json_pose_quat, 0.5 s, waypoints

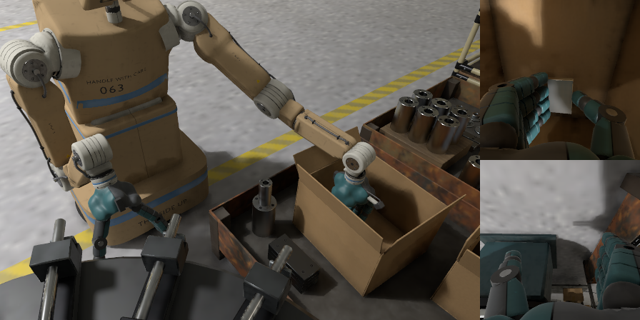R 551 -202 369, 47 0 -88, 0 100 0, 156, tips 0 -96 181, 43 93 184, 14 93 184, -14 93 184, -43 93 184. L 745 456 207, 1 6 -100, 0 -100 -6, 45, tips 0 37 180, 43 -34 184, 14 -34 184, -14 -34 184, -43 -34 184. Camera 1175 -322 1167, -60 45 -66, 60 80 0
{"right": {"position": [0.551, -0.202, 0.369], "rotation": [0.240, -0.002, 0.971, 0.000], "gripper": 0.156, "thumb": [0.000, -0.096, 0.181], "index": [0.043, 0.093, 0.184], "middle": [0.014, 0.093, 0.184], "ring": [-0.014, 0.093, 0.184], "little": [-0.043, 0.093, 0.184]}, "left": {"position": [0.745, 0.456, 0.207], "rotation": [0.032, -0.999, 0.002, -0.003], "gripper": 0.045, "thumb": [0.000, 0.037, 0.180], "index": [0.043, -0.034, 0.184], "middle": [0.014, -0.034, 0.184], "ring": [-0.014, -0.034, 0.184], "little": [-0.043, -0.034, 0.184]}}

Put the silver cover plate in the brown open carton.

{"right": {"rotation": [0.240, -0.001, 0.971, 0.001]}, "left": {"position": [0.743, 0.455, 0.195], "gripper": 0.030, "thumb": [0.000, 0.025, 0.177], "index": [0.043, -0.027, 0.182], "middle": [0.014, -0.027, 0.182], "ring": [-0.014, -0.027, 0.182], "little": [-0.043, -0.027, 0.182]}}
